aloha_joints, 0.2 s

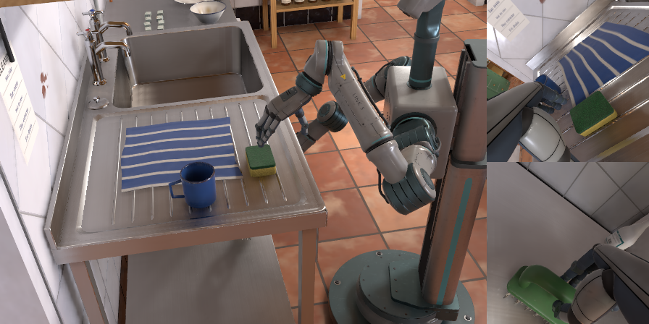R joints 51 13 75 32 25 24 -110, 620 -171 274, 0 -3 -100, 100 -4 0, 22, tips 15 24 122, 24 61 123, 6 61 123, -8 28 65, -17 31 56. L joints 150 77 81 114 -35 -139 106, 411 324 998, 0 0 -100, -94 -35 0, 93, tips 15 10 122, 21 -103 119, 4 -105 123, -13 -106 119, -28 -102 98. Torso joints 541. Camera 295 1423 1720, 16 -79 -59, -99 -15 -5
[2.619, 1.339, 1.406, 1.998, -0.619, -2.427, 1.847, 1.00, 0.015, 0.010, 0.122, 0.021, -0.103, 0.119, 0.004, -0.105, 0.123, -0.013, -0.106, 0.119, -0.028, -0.102, 0.098, 0.882, 0.235, 1.310, 0.554, 0.433, 0.422, -1.924, 0.23, 0.015, 0.024, 0.122, 0.024, 0.061, 0.123, 0.006, 0.061, 0.123, -0.008, 0.028, 0.065, -0.017, 0.031, 0.056, 0.541]

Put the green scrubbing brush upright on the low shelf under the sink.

[2.619, 1.339, 1.406, 1.998, -0.620, -2.427, 1.846, 1.00, 0.015, 0.010, 0.122, 0.021, -0.103, 0.119, 0.004, -0.105, 0.123, -0.013, -0.106, 0.119, -0.028, -0.102, 0.098, 0.883, 0.238, 1.309, 0.559, 0.432, 0.424, -1.923, 0.41, 0.015, 0.015, 0.122, 0.024, 0.074, 0.123, 0.006, 0.074, 0.122, -0.008, 0.029, 0.068, -0.017, 0.031, 0.060, 0.541]
